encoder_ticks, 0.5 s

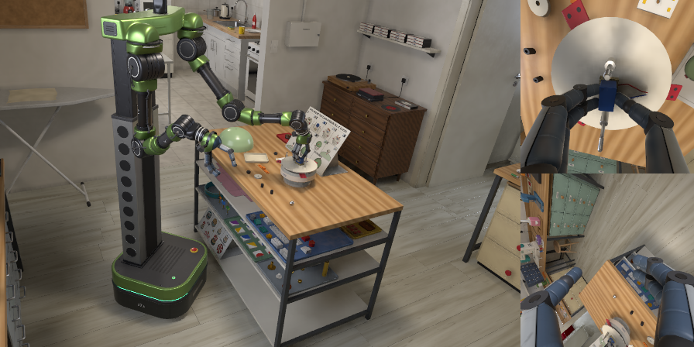R joints 27 -10 141 26 -55 154, 505 -362 325, 62 -12 -78, -78 -1 -62, 72, tips 0 -45 145, 12 44 147, -12 44 147. L joints 0 34 65 -28 -77 -125, 704 263 137, -3 -8 -100, 59 80 -8, 15, tips 0 16 144, 12 -16 145, -12 -16 145. Torso joints 717. Base. Camera 1010 -1755 1093, -22 86 -47, 95 29 9
2351,1929,3648,2345,1422,3804,72,0,-45,145,12,44,147,-12,44,147,2052,2437,2787,1732,1174,626,15,0,16,144,12,-16,145,-12,-16,145,717,0,0,2048

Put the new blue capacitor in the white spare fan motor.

2350,1930,3646,2343,1423,3805,73,0,-45,145,12,44,147,-12,45,147,2051,2440,2768,1730,1188,635,1,0,-12,130,12,10,132,-12,9,133,717,0,0,2048
